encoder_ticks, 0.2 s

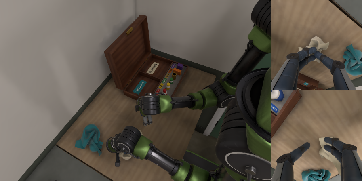R joints -44 3 102 -40 -97 -104, 422 13 112, 0 0 -100, -77 63 0, 36, tips 0 -26 145, 12 28 146, -12 27 146. L joints 1 -14 118 -7 -70 -149, 431 209 105, -1 -22 -98, 89 45 -11, 0, tips 0 3 145, 12 -9 146, -12 -10 145. Torso joints 736. Base. Camera 190 446 983, 33 -52 -79, -87 -50 -3
1544,2083,3203,1590,945,861,36,0,-26,145,12,28,146,-12,27,146,2059,1892,3389,1970,1257,351,0,0,3,145,12,-9,146,-12,-10,145,736,0,0,2048

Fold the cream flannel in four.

1526,2110,3163,1580,893,943,30,0,-21,144,12,23,145,-12,23,145,2102,1889,3373,2033,1277,326,0,0,-2,142,12,-3,144,-12,-8,145,736,0,0,2048
